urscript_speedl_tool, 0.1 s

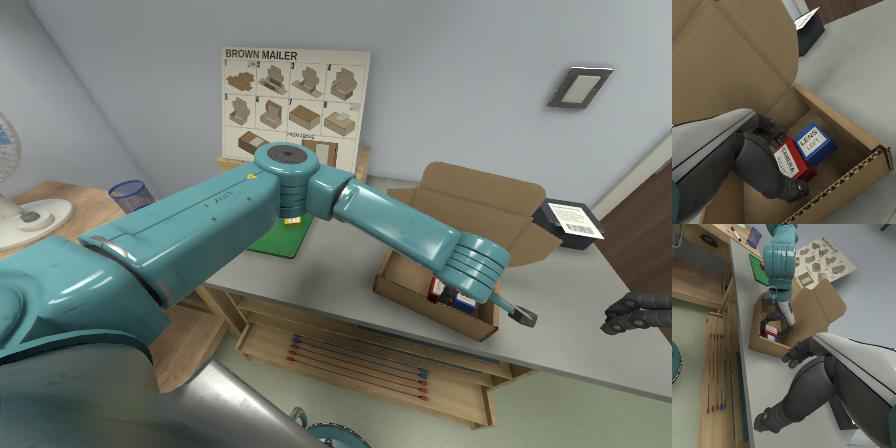R 395 302 77, 0 100 1, -51 0 86, 85, tips 15 -3 124, 21 97 125, 4 97 125. L 231 429 250, 0 100 0, -48 0 -88, 62, tips 15 -8 124, 21 -84 125, 4 -85 126. Base. Head 29 44. Camera 1336, 0 70 72, 100 0 0

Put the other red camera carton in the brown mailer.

speedl(in_tool([0.000, 0.000, 0.000, 0.00, 0.00, 0.00]), a=5) # right
rq_move(31) # right
set_thumb([0.000, 0.000, 0.000]) # right
set_index([0.000, 0.000, 0.000]) # right
set_middle([0.000, 0.000, 0.000]) # right
speedl(in_tool([-0.045, 0.001, -0.200, 0.00, 0.00, 0.00]), a=5) # left
rq_move(91) # left
set_thumb([0.000, 0.000, 0.000]) # left
set_index([0.000, 0.000, 0.000]) # left
set_middle([0.000, 0.000, 0.000]) # left
set_base([0.000, 0.000, 0.00])
set_head([0.00, 0.00])
